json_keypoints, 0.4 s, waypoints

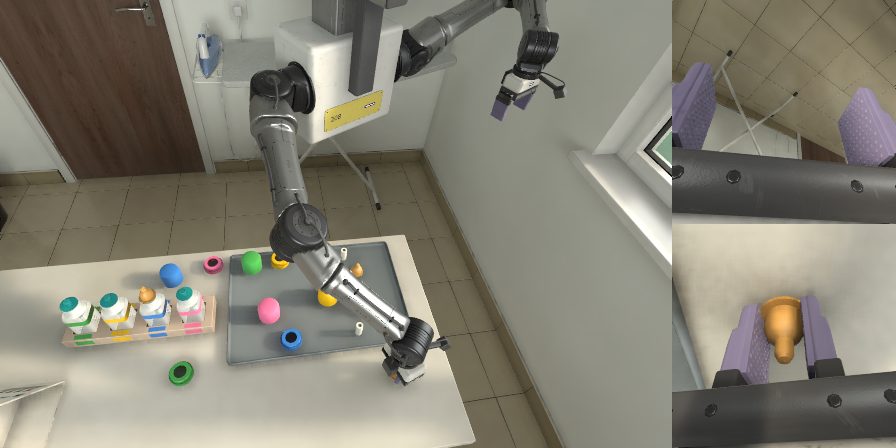R 657 -277 18, 0 0 -100, 99 -14 0, 26. L 355 346 370, 0 0 -100, 0 -100 0, 94. Base. Camera 806 -635 940, -50 42 -76, 59 80 5
{"right": {"points": [656.8, -277.0, 138.2, 634.0, -273.6, 18.2, 680.0, -280.0, 18.3]}, "left": {"points": [355.1, 346.5, 489.7, 355.3, 289.5, 369.7, 355.1, 403.5, 369.7]}, "base": [0.0, 0.0, 0.000]}

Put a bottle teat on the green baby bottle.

{"right": {"points": [657.4, -276.2, 187.8, 639.7, -273.6, 67.7, 675.9, -278.7, 67.8]}, "left": {"points": [355.2, 346.4, 489.7, 355.4, 289.4, 369.7, 355.2, 403.4, 369.7]}}
